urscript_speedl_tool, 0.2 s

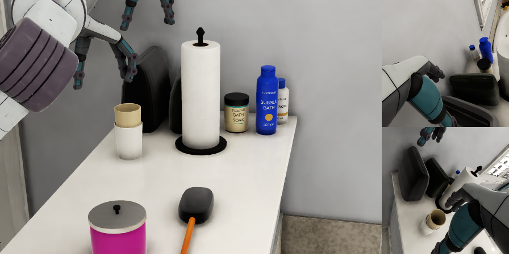R -219 463 1478, 0 100 0, 85 -1 53, 105, tips 21 -5 154, 30 121 155, 5 120 155. L -124 388 1753, 0 100 0, -85 0 -53, 119, tips 21 13 152, 30 -130 154, 6 -130 154. Camera 687, 0 37 93, 100 1 0

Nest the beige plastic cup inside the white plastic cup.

speedl(in_tool([-0.003, -0.022, -0.008, 0.00, 0.00, 0.00]), a=5) # right
rq_move(29) # right
set_thumb([0.000, 0.000, 0.000]) # right
set_index([0.000, 0.000, 0.000]) # right
set_middle([0.000, 0.000, 0.000]) # right
speedl(in_tool([0.000, 0.000, 0.000, 0.00, 0.00, 0.00]), a=5) # left
rq_move(0) # left
set_thumb([0.000, 0.000, 0.000]) # left
set_index([0.000, 0.000, 0.000]) # left
set_middle([0.000, 0.000, 0.000]) # left
